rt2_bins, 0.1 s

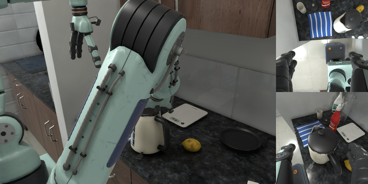R 558 52 1066, 34 60 -72, 87 -49 0, 152, tips 0 -92 177, 15 90 178, -15 90 178. L 435 305 1259, 0 0 -100, 0 -100 0, 152, tips 0 92 177, 15 -91 178, -15 -91 178. Camera -24 -586 1545, 58 70 -42, 76 -65 -4

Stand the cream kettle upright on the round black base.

0 132 134 119 128 128 128 0 128 129 128 128 127 128 128 128 128 128 128 128 128 128 128 0 128 128 128 128 128 128 128 128 128
